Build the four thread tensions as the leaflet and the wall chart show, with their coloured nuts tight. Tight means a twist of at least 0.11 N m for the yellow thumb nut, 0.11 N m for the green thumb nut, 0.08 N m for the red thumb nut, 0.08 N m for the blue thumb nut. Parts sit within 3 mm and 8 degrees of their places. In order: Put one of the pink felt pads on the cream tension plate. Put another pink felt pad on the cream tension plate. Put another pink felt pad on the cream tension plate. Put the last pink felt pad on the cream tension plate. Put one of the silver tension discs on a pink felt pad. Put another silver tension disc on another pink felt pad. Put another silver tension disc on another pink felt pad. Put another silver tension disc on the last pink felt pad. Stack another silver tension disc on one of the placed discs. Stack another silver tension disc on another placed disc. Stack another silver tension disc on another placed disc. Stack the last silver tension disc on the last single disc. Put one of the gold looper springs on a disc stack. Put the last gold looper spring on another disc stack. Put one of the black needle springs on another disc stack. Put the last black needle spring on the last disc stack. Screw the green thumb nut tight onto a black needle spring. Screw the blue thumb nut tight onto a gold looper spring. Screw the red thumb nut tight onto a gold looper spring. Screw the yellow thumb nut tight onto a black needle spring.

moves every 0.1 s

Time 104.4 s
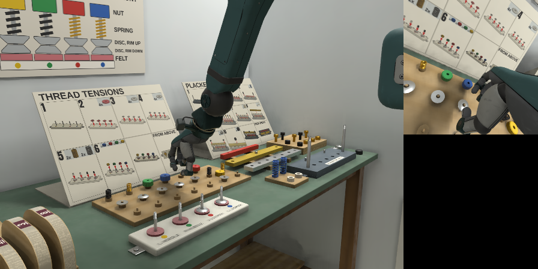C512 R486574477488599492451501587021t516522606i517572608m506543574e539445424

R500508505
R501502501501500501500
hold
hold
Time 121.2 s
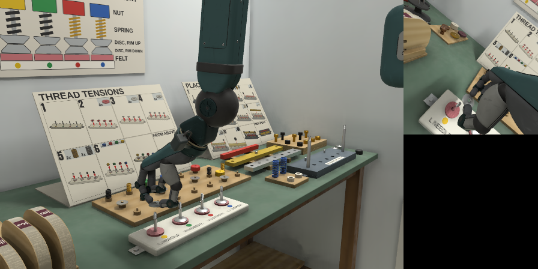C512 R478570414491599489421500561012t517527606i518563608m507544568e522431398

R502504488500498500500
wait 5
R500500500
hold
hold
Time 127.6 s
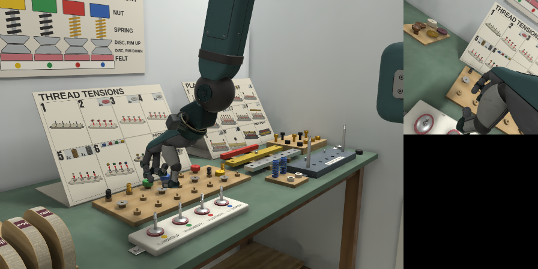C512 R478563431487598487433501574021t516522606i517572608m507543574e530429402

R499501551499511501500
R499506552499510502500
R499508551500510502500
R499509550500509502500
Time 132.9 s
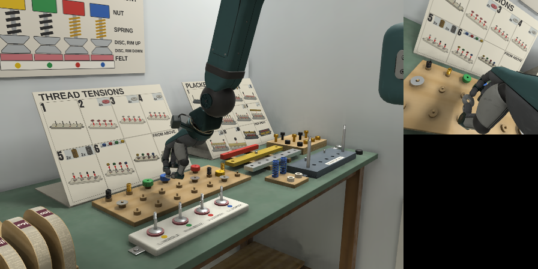C512 R483568457479597488452500588010t518529607i518563609m507543568e535436417

R532488460
R532498461500498500500
R529507465
R522511473500498500500
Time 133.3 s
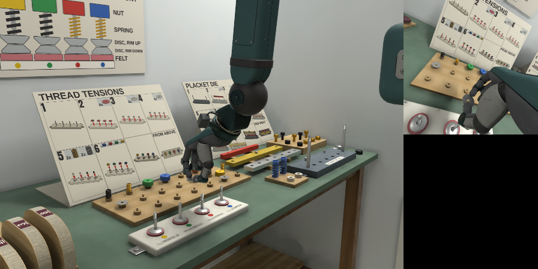C512 R497566441479597488451500587010t518529607i518563609m507543568e536429414

R515509480
R508505489500499500500
hold
hold
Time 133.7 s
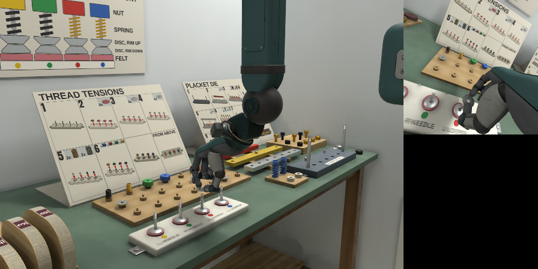C512 R501569436480597488449500586010t518529607i518563609m507543568e535431414

hold
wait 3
R500501500
R500502500
R500502500
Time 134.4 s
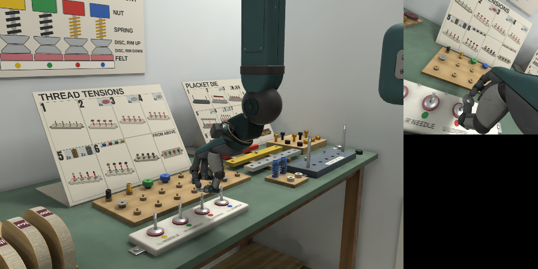C512 R501569436480597488449500586010t518529607i518563609m507543568e535431414

hold
hold
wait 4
R501500499
R501500498499501501500
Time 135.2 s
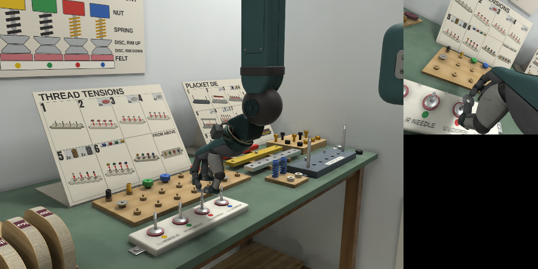C512 R501570436480597488449500586010t518529607i518563609m507543568e535432414

hold
R500500499500501501500
R500500500
hold
hold
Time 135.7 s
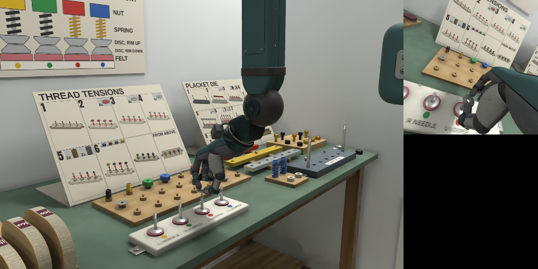C512 R501570435478597488451500587010t518529607i518563609m507543568e534432414

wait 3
R500500500500499499500
R500500501501497498500
R500499501
hold
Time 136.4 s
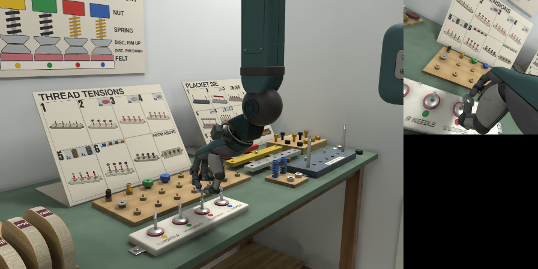C512 R501570436480597488448500586010t518529607i518563609m507543568e535431414

hold
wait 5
R500501500
hold
R500502500
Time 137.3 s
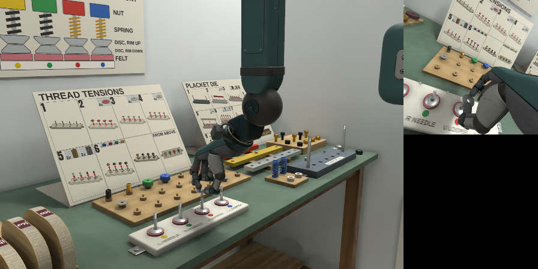C512 R501570435480597488448500586010t518529607i518563609m507543568e535432414

R500502500
R501502500e500502500
R501503500e501503500
R500504500e500504499
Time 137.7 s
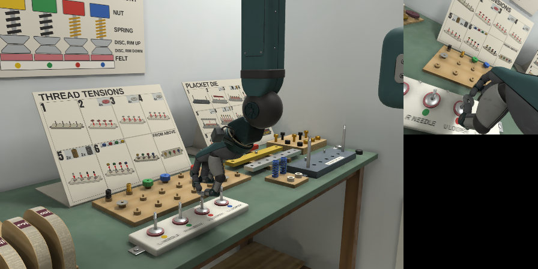C512 R501571436480597489448500586010t518529607i518563609m507543568e535433414

R500504500e500504500
R500504500e500504500
R500504500e500503499
R500505500e500505500
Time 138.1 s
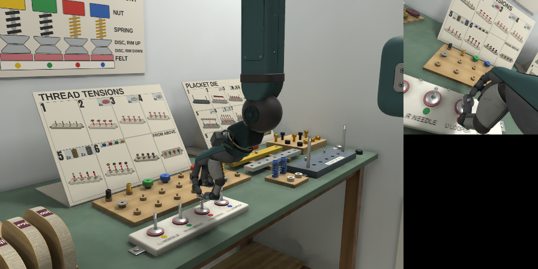C512 R501573435480597488448500586010t518529607i518563609m507543568e535435414

R500505500e500505500
R500505500e500505500
R500505500e500505500
R501505500e500505500
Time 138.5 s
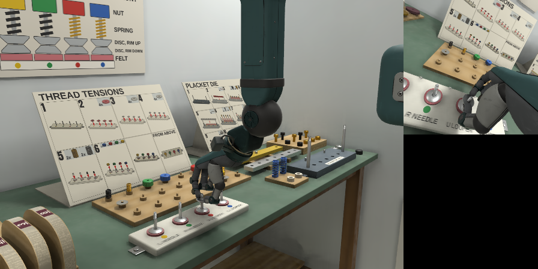C512 R501575435480597488448500586010t518529607i518563609m507543568e534437414

R501505500e500505500
R500504500e500504500
R500504500e500504500
R500504500e500504500
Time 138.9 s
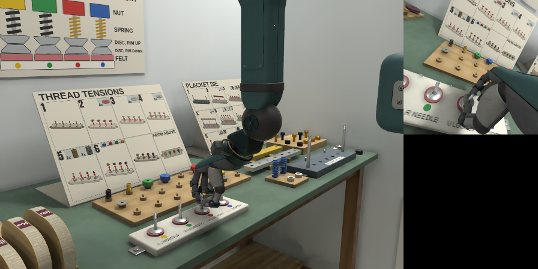C512 R501577435480597488448500586010t518529607i518563609m507543568e535439414

R500504500e500504500
R500503500
R500503500
hold
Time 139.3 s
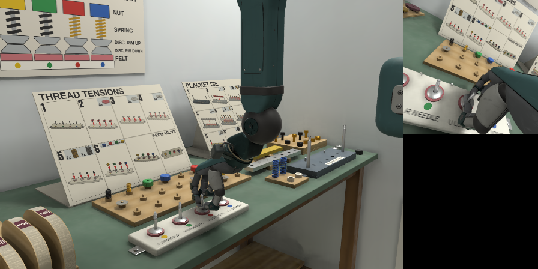C512 R501579435480597488448500586010t518529607i518563609m507543568e534440414

R501502500e501502500
hold
hold
hold
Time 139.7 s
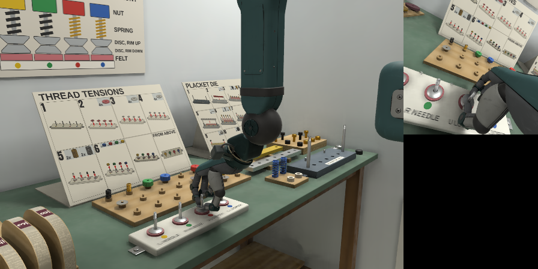C512 R501579436480597489448500586010t518529607i518563609m507543568e535441414

R500501500t499501499i500497498
Rt499500500i500499500
Rt500499500i500501500
Rt500496501i500504500
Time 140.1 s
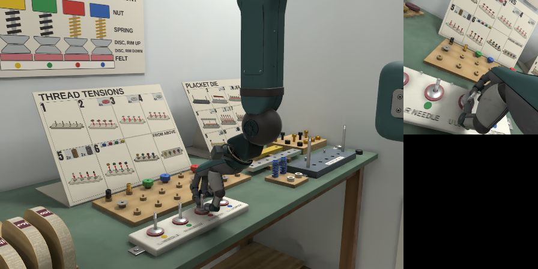C512 R501579435480597488448500586011t518528607i518564609m507543568e535441414

Rt499494500i499507500
Rt499494499i499508499m500500503
Rm500500504
Ri500502499m500500505
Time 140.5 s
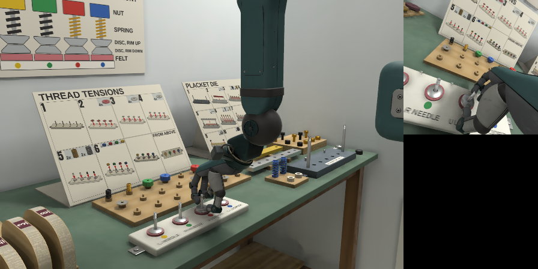C512 R501579435480597488448500586021t517522606i517572608m507543571e534441414

hold
hold
R500498500
R500489499
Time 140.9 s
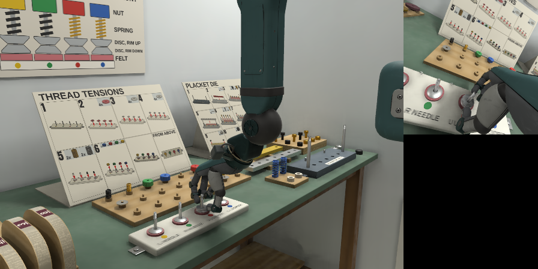C512 R501579435480597488448500586021t517521606i517572607m507543574e535441414

R501480501
R502472507501500499500
R503470516501500498500
R506478530502500496500
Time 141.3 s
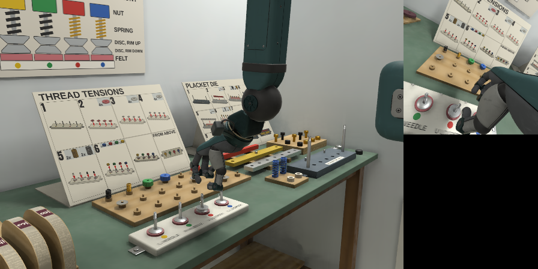C512 R502567440482598490449499586021t517521606i517572607m507543574e539431412

R509487544503500494500
R510493550504500494500
R512495550504499494500
R513498549504498493500
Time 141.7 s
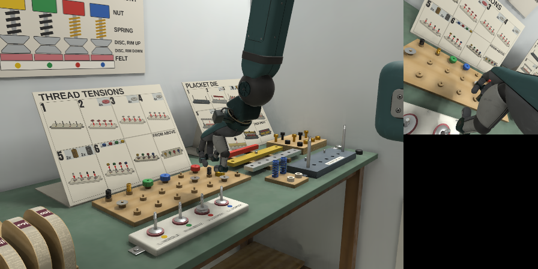C512 R507564461492600495448500585021t517521606i517572607m507543574e547429417

R513501549504498494500
R514505549504498494500
R514509547504498494500
R514513543504497494500
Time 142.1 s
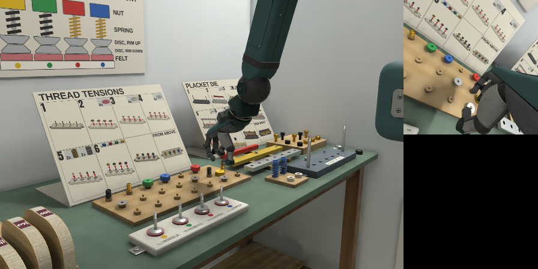C512 R512566479500600500446500584021t517521606i517572607m507543574e552434425

R513517537504497495500
R510519525
R506518512502500499500
R503510504
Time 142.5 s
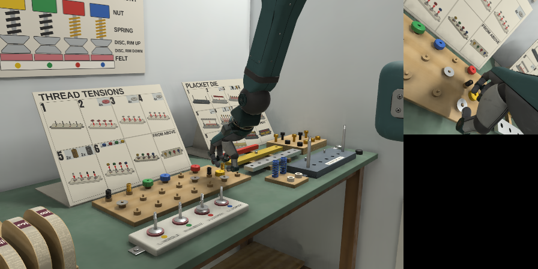C512 R516574490505600503444500583021t517521606i517572607m507543574e553443431

R501503501
hold
hold
R500505500
R500510500
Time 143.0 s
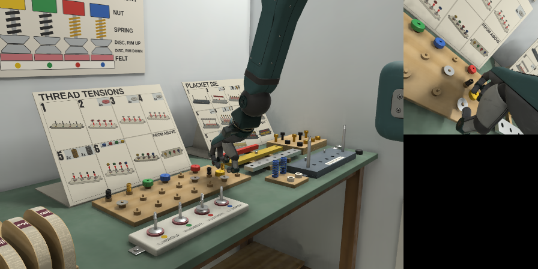C512 R517576490505600504444500583021t517521606i517572607m507543574e553445431

R500511500
R501509500
R501507499
R500505499
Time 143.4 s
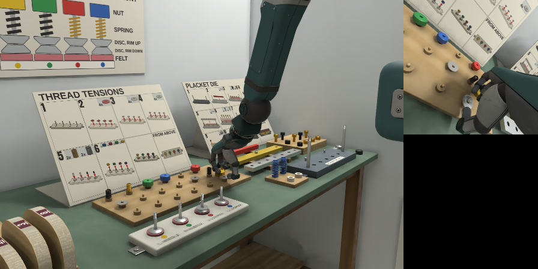C512 R517580490505600504444500583021t517521606i517572607m507543574e553448432

R500503500
hold
hold
R500500499
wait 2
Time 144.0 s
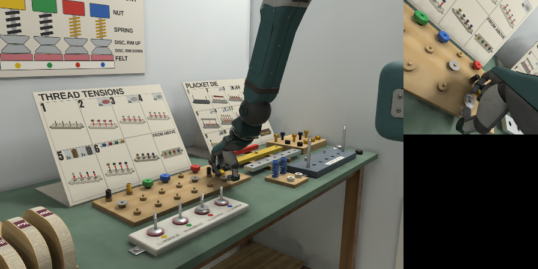C512 R517581490505600504444500583021t517521606i517572607m507543574e553449432

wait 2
Rt500505500i500495500
hold
Ri500495500
Ri500495500
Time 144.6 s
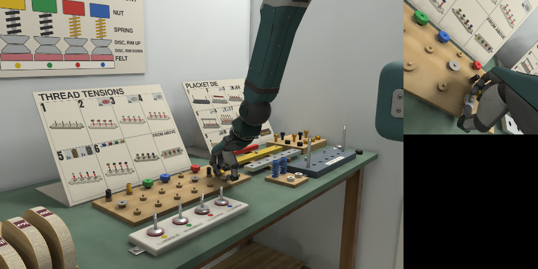C512 R517581490505600504444500583015t517526606i517567608m507543574e553449432

Rt500501500i500495500
Rt501502500i501495500
Rt501503500i501495500
Rt500500499i500499500
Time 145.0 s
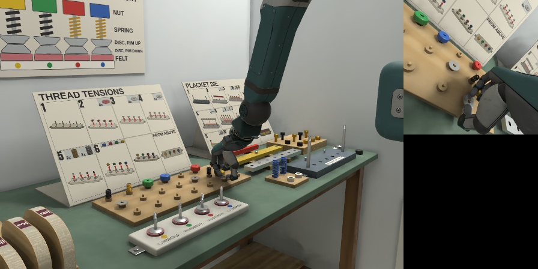C512 R517580490505600504444500583011t517527607i518563608m507543574e553449432

Rt500502499i500499499m500500498
Rm500500497
Rt500503500i500497499m500500497
Rm500500497
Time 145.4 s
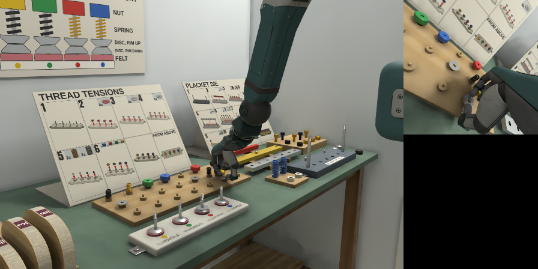C512 R517580490505600504444500583010t517528607i518563608m507543571e553449432

hold
Rm500500498
hold
R500499501
R500492501e500492500
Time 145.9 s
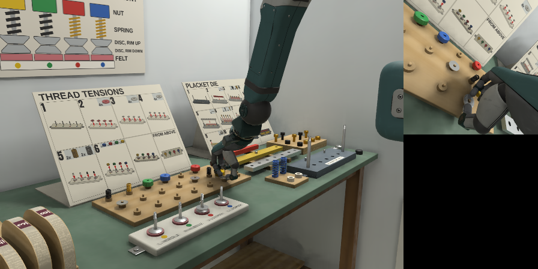C512 R517580490505600504444500583010t517528607i518563608m507543568e553449432

R500483500e500483500
R500476500e500477500
R500474500e500475499
R500475500e500476499
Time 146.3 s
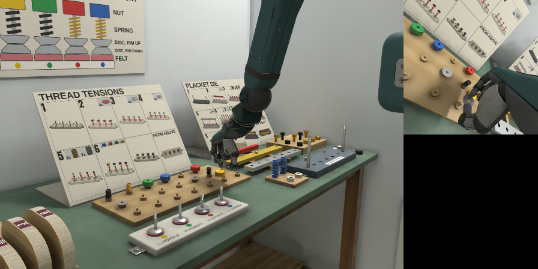C512 R517571490505600504444500583010t517528607i518563608m507543568e553440432

R500479500e500479500
R500487500e499486502
hold
hold
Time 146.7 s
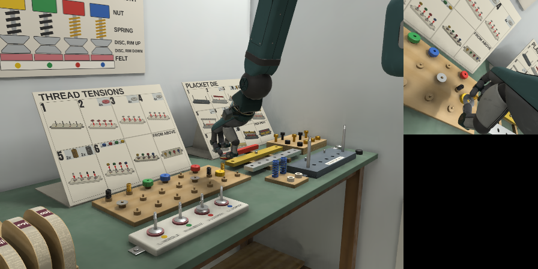C512 R517565490505600504444500583010t517528607i518563608m507543568e553433432

hold
hold
hold
R499498489499500500500
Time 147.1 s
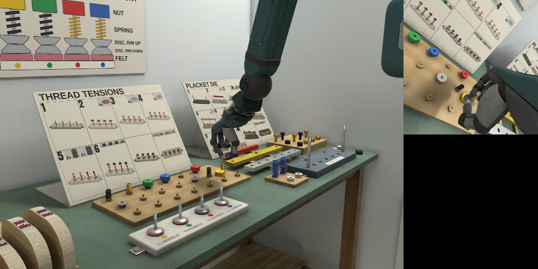C512 R517565490505600504444500583010t517528607i518563608m507543568e553433432

R497497477498500501500
R495495465498499502500
R494495455498499503500
R494499448497499503500
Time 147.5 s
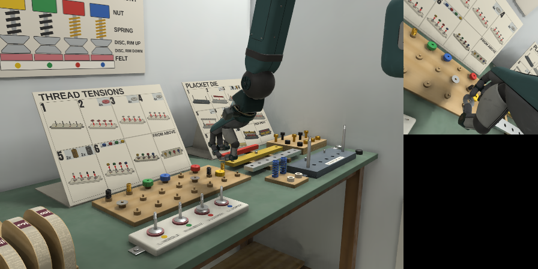C512 R515563476502600501443500582010t517528607i518563608m507543568e550428428

R496504445497499503500
R496509449498498503500
R496513456498498503500
R497513466498499502500
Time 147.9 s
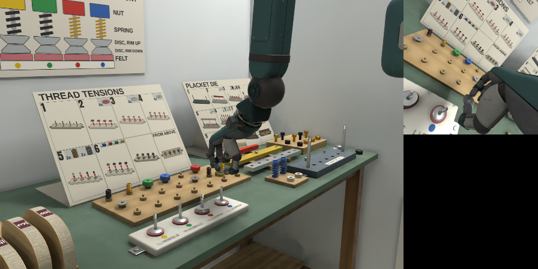C512 R513567455498600498441500581010t517528607i518563608m507543568e543427424

R498509476498499502500
R499505487
hold
R499500499
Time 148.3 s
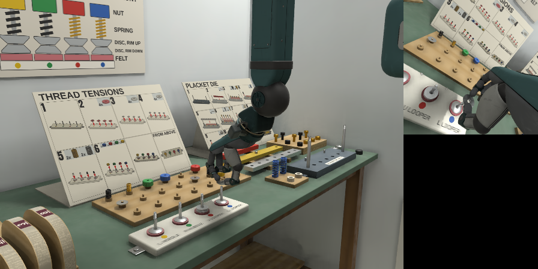C512 R513569448496600497440500580010t517528607i518563608m507543568e541429422

hold
hold
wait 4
R500501499500501501500
R500502499499502501500
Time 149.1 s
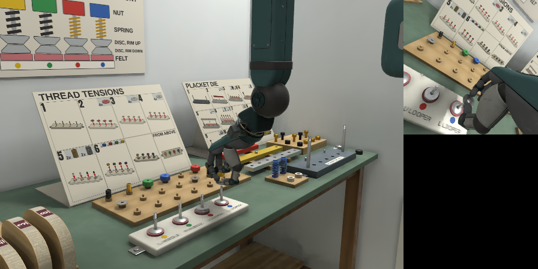C512 R512570448495600496441500581010t517528607i518563608m507543568e540429422

R500501499
hold
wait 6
R500501500
R500502500e500503500
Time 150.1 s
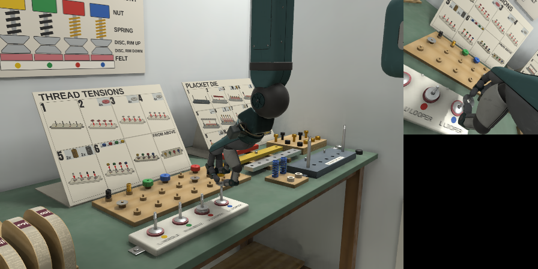C512 R512570448495600496442500581010t517528607i518563608m507543568e540430422

R500502500e500503499
R500502500
R500503500
R500504500e500505500
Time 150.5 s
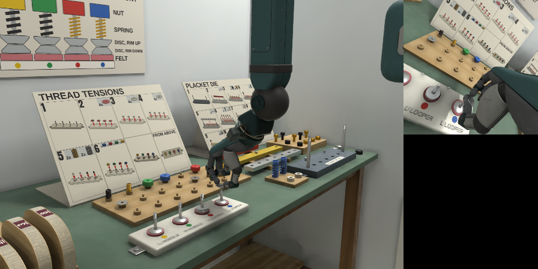C512 R512571448495600496442500581010t517528607i518563608m507543568e540431422

R500504500
R500504500e500505500
R500504500e500505500
R501505500e501505500
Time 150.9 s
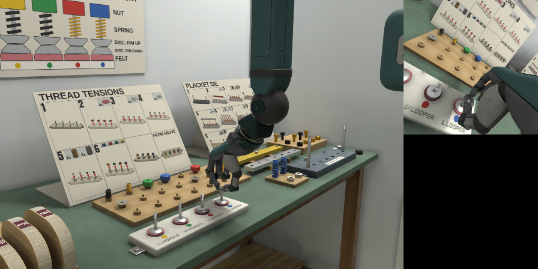C512 R512573448495600496442500581010t517528607i518563608m507543568e540433422

R500505500
R500505500e500505500
R500505500e500506500
R500505500e501504500
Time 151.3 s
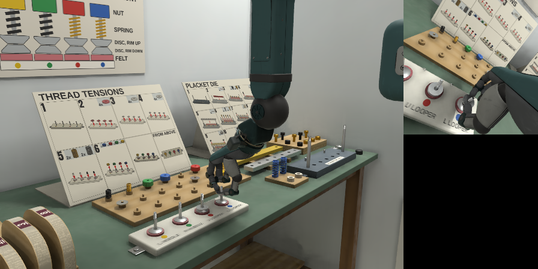C512 R512576448495600496442500581010t517528607i518563608m507543568e540435422

R500504500
R500504500e500505500
R500504500
R500504500e500505500
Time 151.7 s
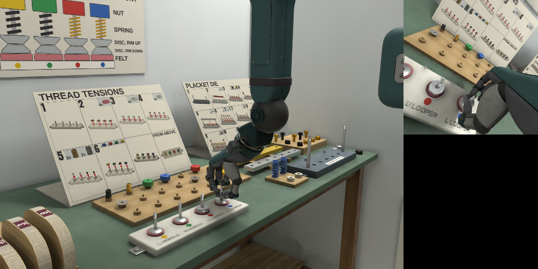C512 R512577448495600496442500581010t517528607i518563608m507543568e540437422

R500504500e500504500
R500503500
R500502500
R500502500e500503500
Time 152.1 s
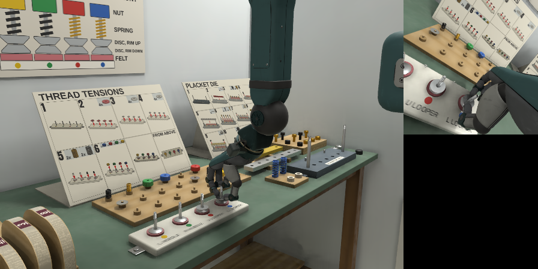C512 R512579448495600496442500581010t517528607i518563608m507543568e540438422

hold
R500501500
hold
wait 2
Rt499501499i500498499
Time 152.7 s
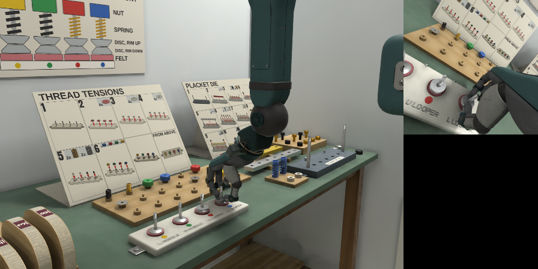C512 R512579448495600496442500581010t517528607i518563608m507543568e540439422

Rt500500499i500499500
Rt500498500i500502500
Rt500496501i500504500
Rt499493501i499508500m500500501
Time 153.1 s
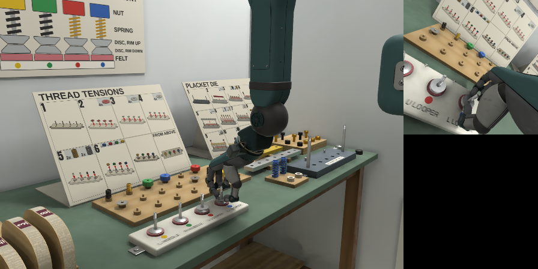C512 R512579448495600496442500581013t517527607i518565608m507543568e540439422

Rt499495500i499507499m500500503
Rm500500504
Rm500500504
hold
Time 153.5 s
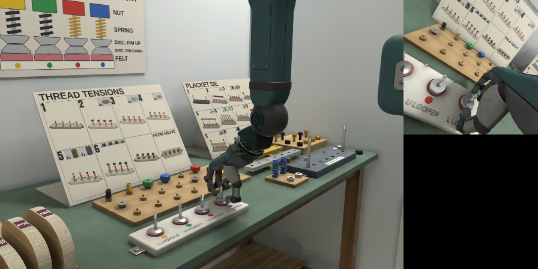C512 R512579448495600496442500581021t516522607i517572608m507543572e540439422

hold
R500497500m499500501
R500489500
R499480502m500500501
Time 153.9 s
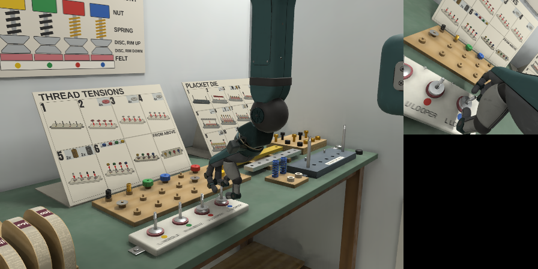C512 R512577448495600496442500581021t516521607i517572607m506543574e541437422

R497473507500501500500
R495471515499503501500
R490476529499505501500
R486484539499506501500
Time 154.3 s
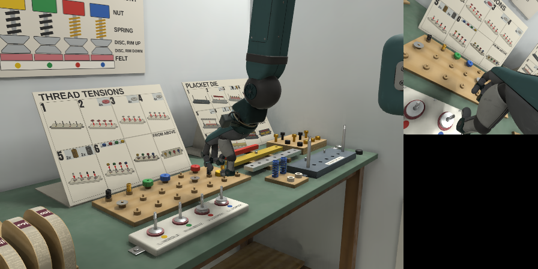C512 R509565457493600495446500584021t516521607i517572607m506543574e545428420

R484494543498506501500
R483501544498506502500
R484507544499506502500
R485511544500506503500
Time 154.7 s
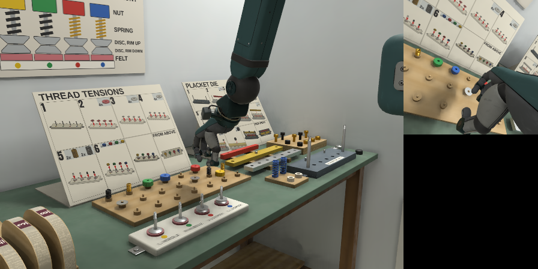C512 R502566476490599493454502589021t516521607i517572607m506543574e546433424

R487513541500505503500
R490515535500504502500
R494517524501503502500
R497516513
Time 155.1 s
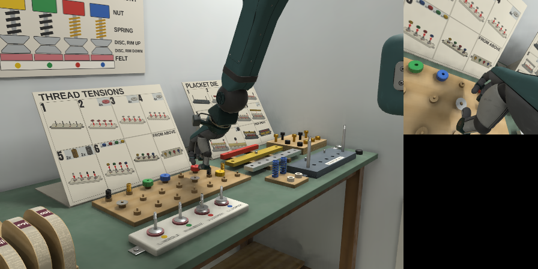C512 R498573488487599494459500591021t516521607i517572607m506543574e546445429

R499510505501501501500
R500503501
R500500500500500500500
hold
